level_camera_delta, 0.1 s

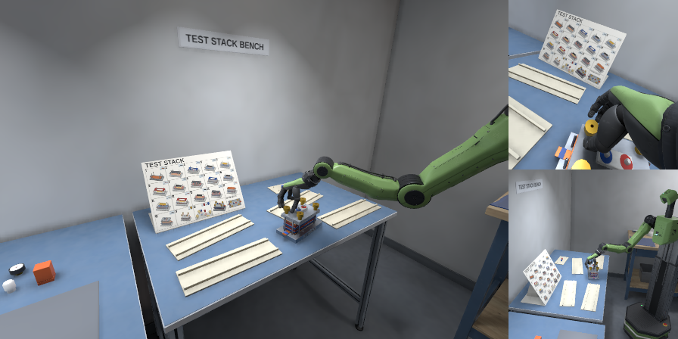R 134 447 834, -22 96 -18, -64 0 77, 37, tips 13 20 124, 25 72 125, 5 72 125, -10 39 62. Base. Camera 559, 0 32 95, 100 -1 0

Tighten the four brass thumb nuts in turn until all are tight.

R501500501500500500499t501501500i500500500m501500500r500501503 B500500500
